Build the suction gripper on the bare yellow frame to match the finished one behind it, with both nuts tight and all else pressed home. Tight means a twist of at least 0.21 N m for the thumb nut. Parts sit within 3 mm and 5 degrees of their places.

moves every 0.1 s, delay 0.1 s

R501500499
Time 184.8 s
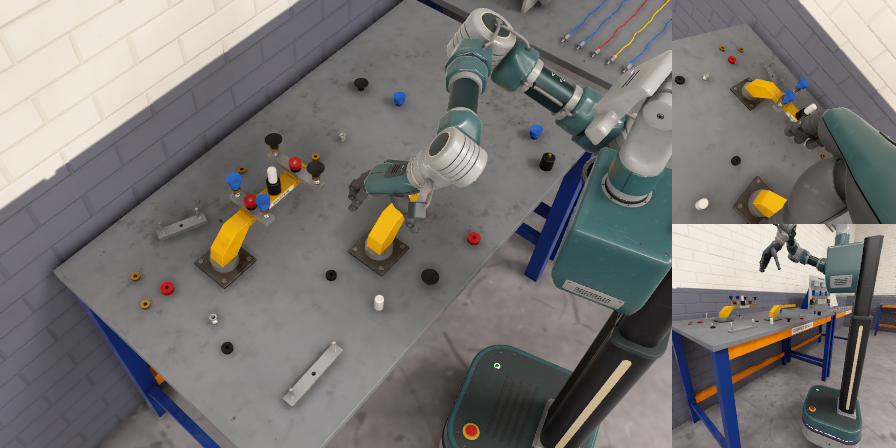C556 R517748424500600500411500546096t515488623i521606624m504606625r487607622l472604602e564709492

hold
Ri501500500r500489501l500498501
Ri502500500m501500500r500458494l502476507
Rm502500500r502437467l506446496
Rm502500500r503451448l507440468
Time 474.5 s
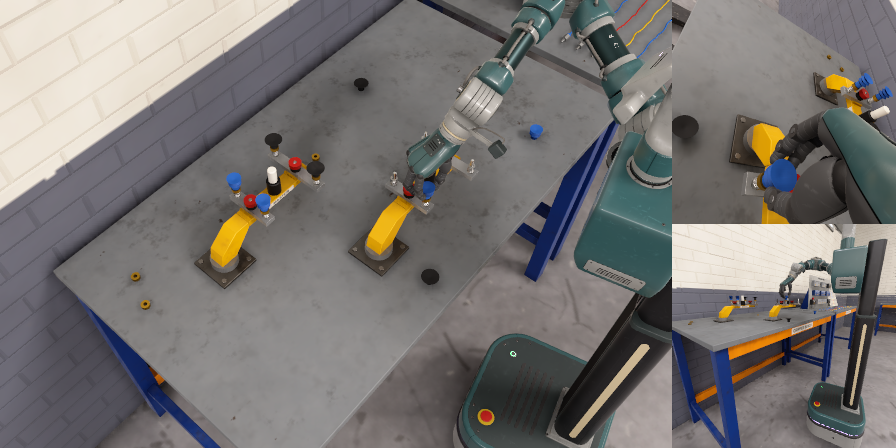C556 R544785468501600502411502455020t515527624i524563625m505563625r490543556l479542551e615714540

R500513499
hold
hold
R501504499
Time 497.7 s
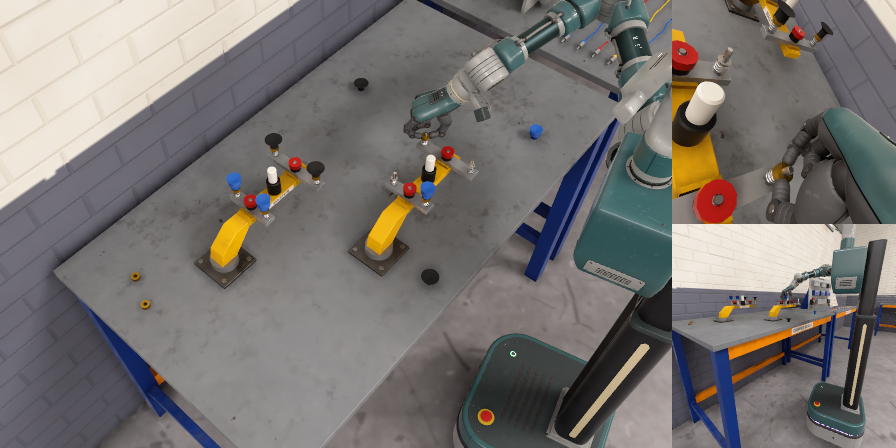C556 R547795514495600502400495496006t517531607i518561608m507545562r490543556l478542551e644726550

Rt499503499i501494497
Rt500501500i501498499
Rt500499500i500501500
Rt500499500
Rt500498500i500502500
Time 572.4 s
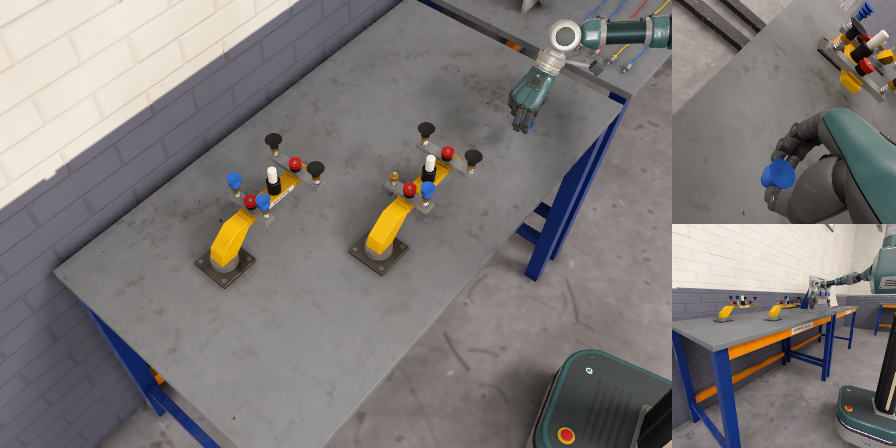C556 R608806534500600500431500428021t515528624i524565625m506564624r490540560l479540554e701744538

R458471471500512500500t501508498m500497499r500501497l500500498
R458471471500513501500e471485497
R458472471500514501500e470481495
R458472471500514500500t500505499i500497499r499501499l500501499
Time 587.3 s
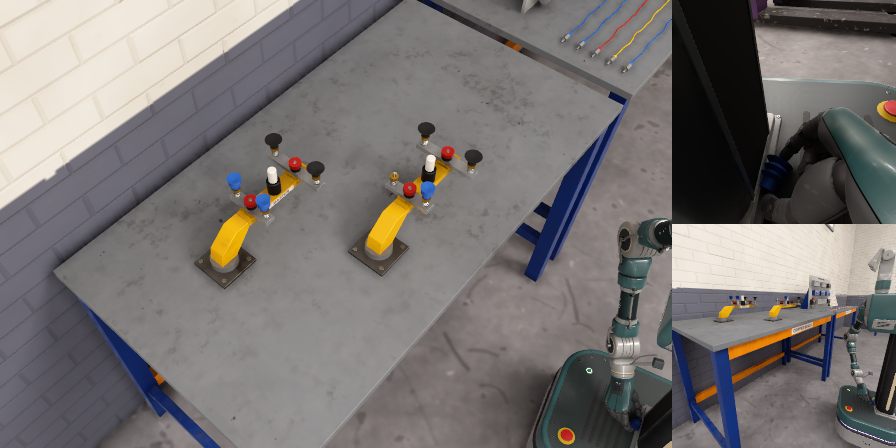C556 R704977410549579462438500421020t515523624i515572625m507543574r490540566l479539559e694874494

Rt500504500i500496500
Rt500504500i500496500
Rt500499500i500499500
Rt500504499i500497499m500500499r500500499
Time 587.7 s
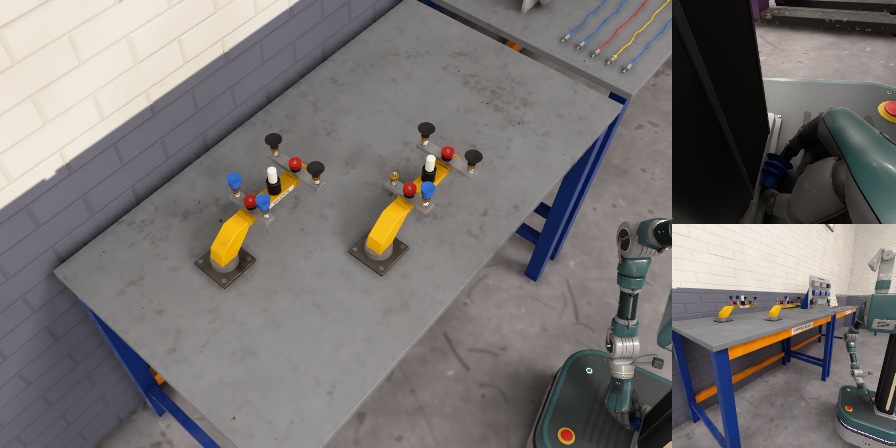C556 R704977410549579462439500421016t515525625i515569625m507543574r490540566l479539559e694874494

Rt501508498i501493498m500500497r500500497l500500498
Rt501509498
Ri501493499m500500497r500500497l501500497
Rm500500497r500500497
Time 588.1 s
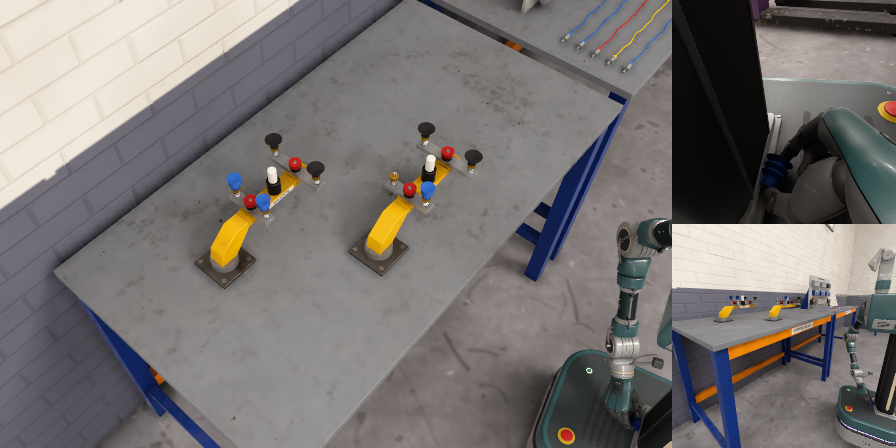C556 R704977410549579462439500421014t515527624i516568625m507543571r490540563l479539557e694874494

Rm500500497r500500497l501501498
Ri500493499m500500497r500500497l500500498
R500499500
R498498501t500507498i501492498m500500497r500501497l500500498
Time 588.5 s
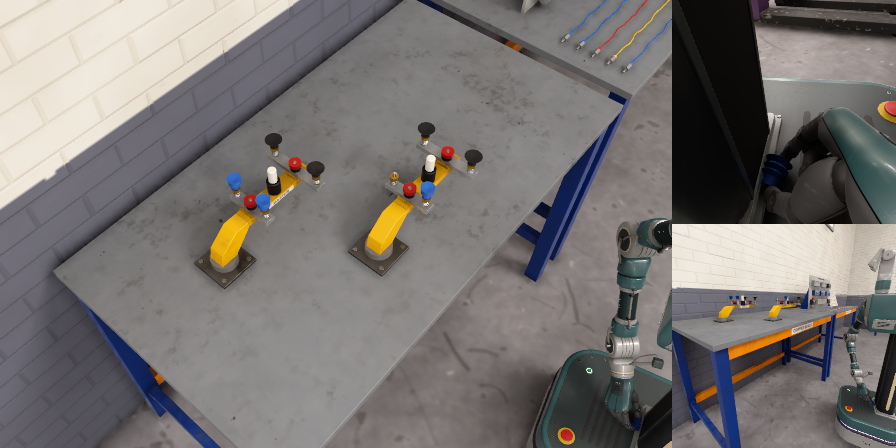C556 R704977410549579462439500421013t516528624i515567625m507543567r490540560l479539554e694874494

R496496502
R493494503t500508499m500500497r500501498l500501498
R490490505
R488487507m500501498r500501498
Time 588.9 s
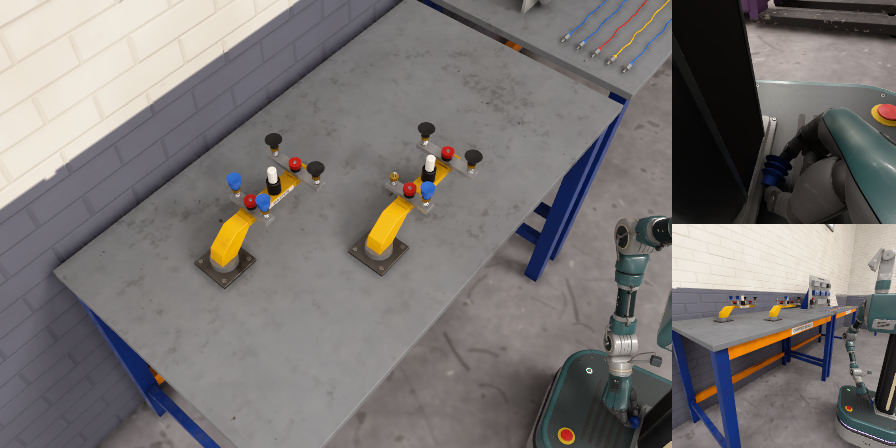C556 R701974412549579462439500421012t515528624i516566625m507544564r490541558l479540552e691872497

R485483509
R483480509m500501499r499501499l500501499
R483478509
R484478508
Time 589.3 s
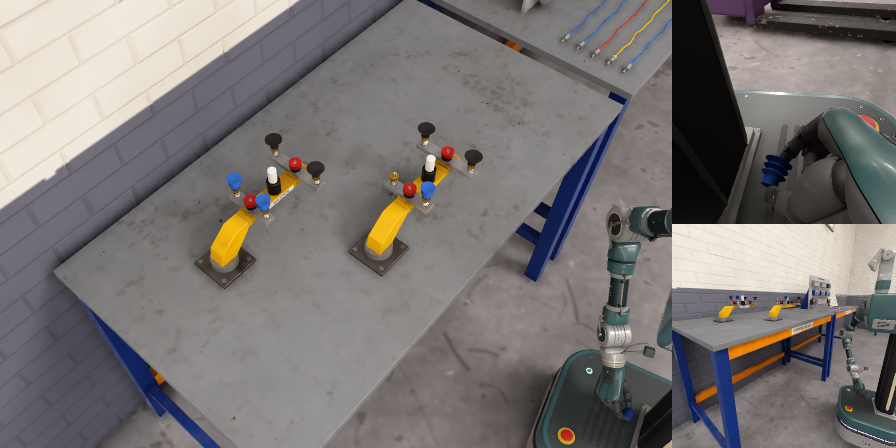C556 R694966416549579462438500421012t515529624i516567625m507545563r490542556l478541551e685866504

R488481506r500501499
R492485503
R497492502
hold
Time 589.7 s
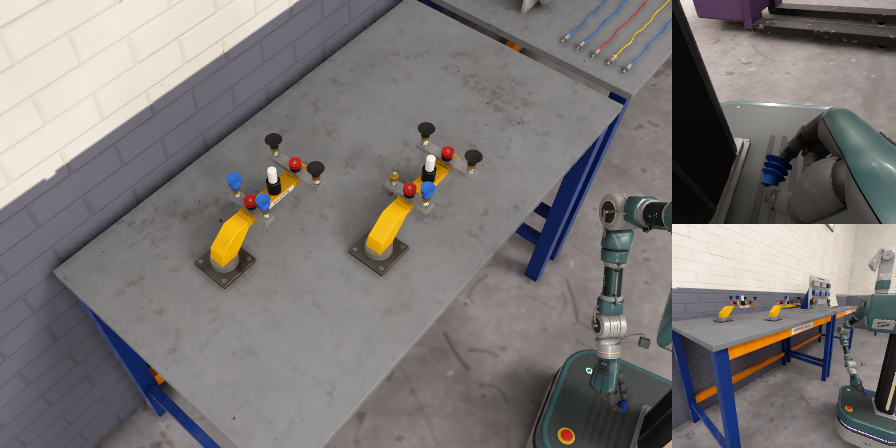C556 R690960418549579462438500421012t515529624i516567625m507545563r490542556l478541551e682862508

hold
R500500499
hold
R500497499
R500493500e502493501
R500487500e503487500
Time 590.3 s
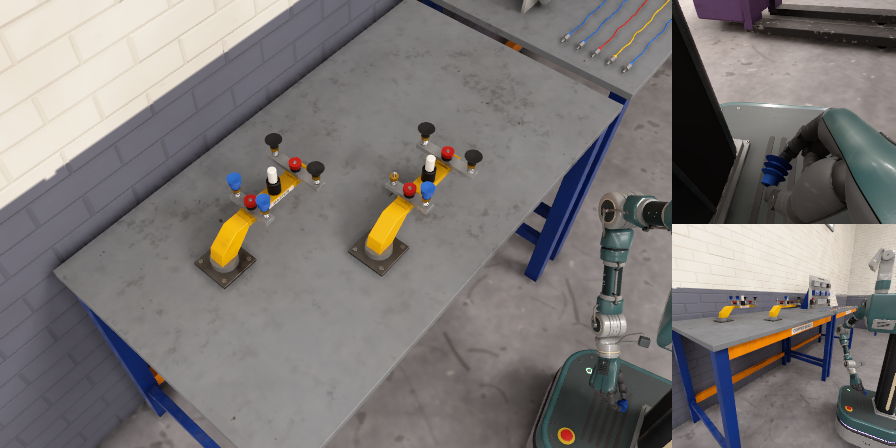C556 R690959418549579462438500421012t515529624i516567625m507545563r490543556l478541551e682861508

R500482500e502482499
R500478499e500479500
R500474499e500476502
R500473499e500476503
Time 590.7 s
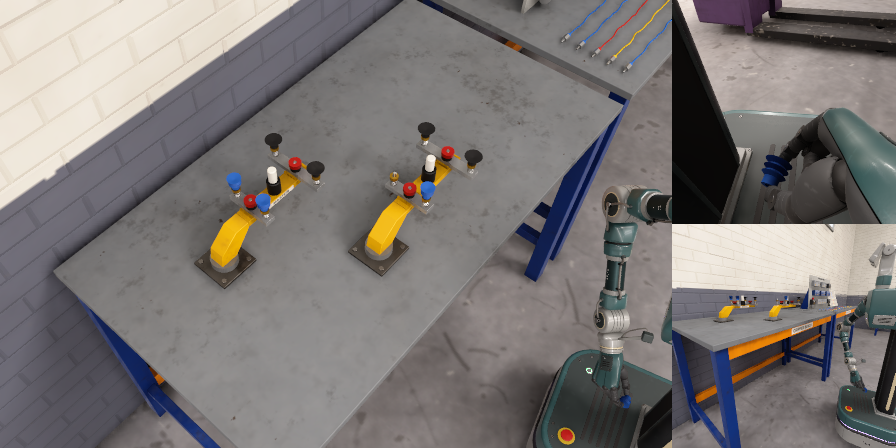C556 R690950418549579462438500421012t515529624i516567625m507545563r490543556l478541551e682851509

R500477500e500478502
R500480500e500479501
R500481500e500480499
R500480499e500479500
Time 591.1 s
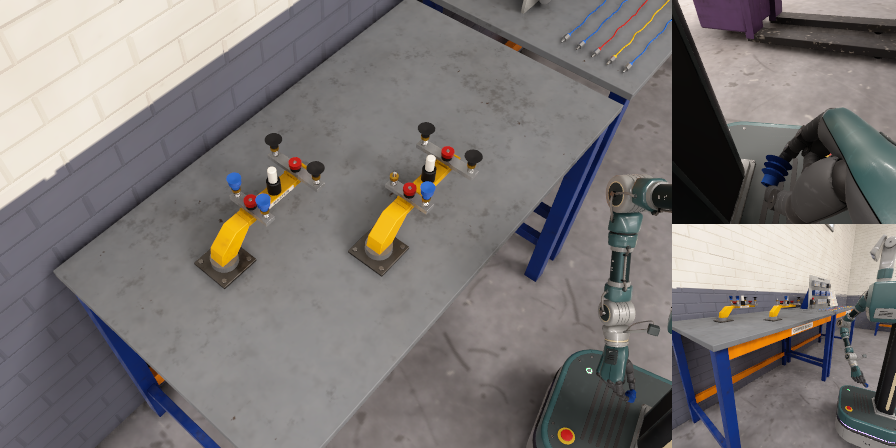C556 R690942418549579462438500421012t515529624i516567625m507545563r490543556l478541551e682844509

R500480499e500480500
R500480499e500480500
R500480500t502507498r500501500e500479500
R500478499e501478500
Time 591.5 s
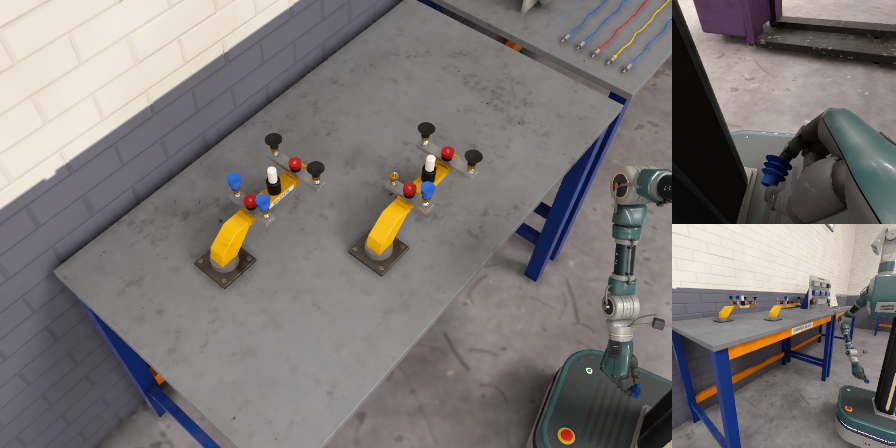C556 R690932418549579462438500421012t515529624i516567625m507545563r490543556l478541551e682833509

R500478499e501478500
R500478499e500478500
R500479500e500478500
R500478500e500478501
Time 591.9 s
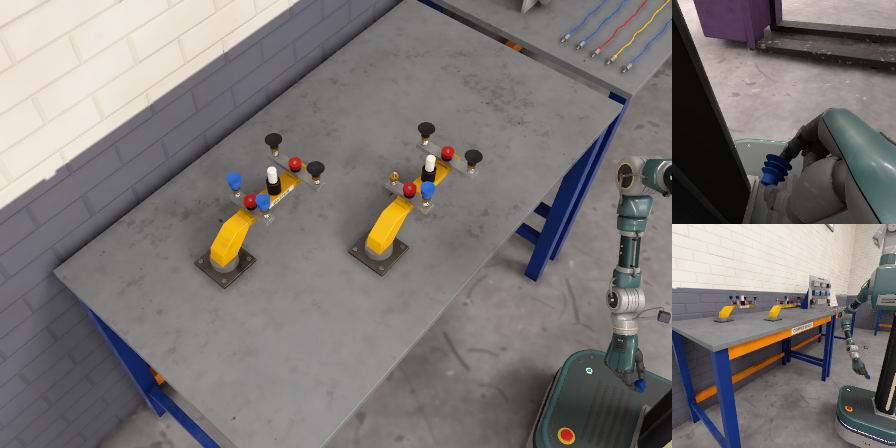C556 R690922418549579462438500421012t516529624i516567625m507545563r490543556l478541551e682824509

R501479499e501479500
R501480499e501479500
R500480499e500479500
R500479499e500479501
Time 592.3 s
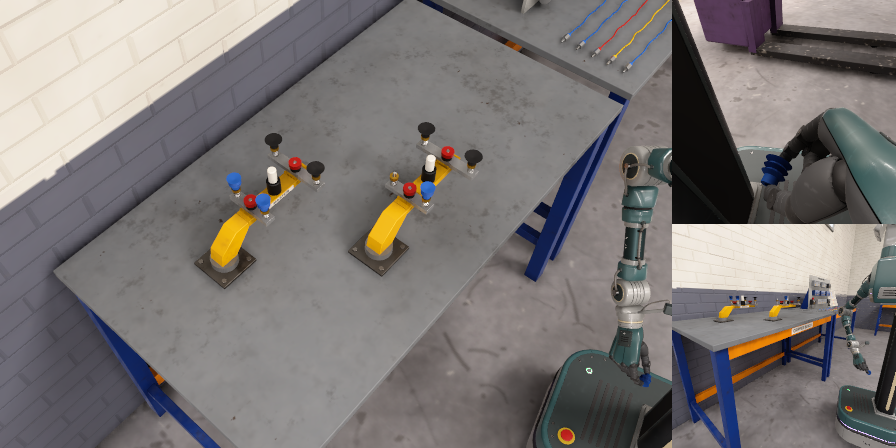C556 R690914418549579462438500421012t516529624i516567625m507545563r490543556l478541551e682815509

R500480499e501479500
R500483500e501481498
R500488499e501485497
R500493499e501492498
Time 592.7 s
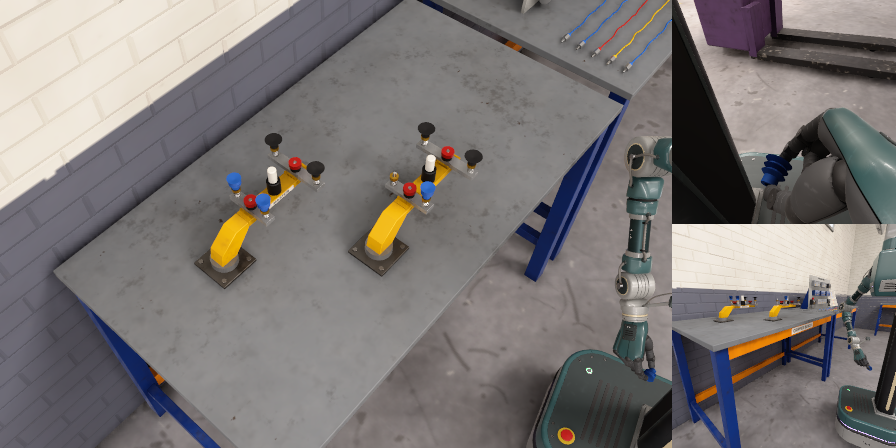C556 R690906418549579462438500421012t516529624i516567625m507545563r490543556l478541551e682808509

Rt499506498
hold
hold
hold
